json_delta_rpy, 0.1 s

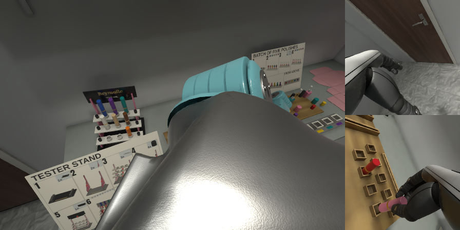R -108 -679 112, -6 -14 -99, 94 -34 0, 12, tips 16 34 124, 21 62 125, 4 60 126. L 443 235 552, 0 0 -100, -100 0 0, 96, tips 15 12 123, 21 -106 124, 4 -106 125. Base. Head -71 50. Camera 47 -73 750, 21 -61 -76, -95 -32 0

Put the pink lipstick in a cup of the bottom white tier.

{"right": {"position": {"x": -2.8, "y": 9.9, "z": 15.0}, "rotation": {"roll": -0.1, "pitch": 0.2, "yaw": 0.5}, "grip": 0.00}}
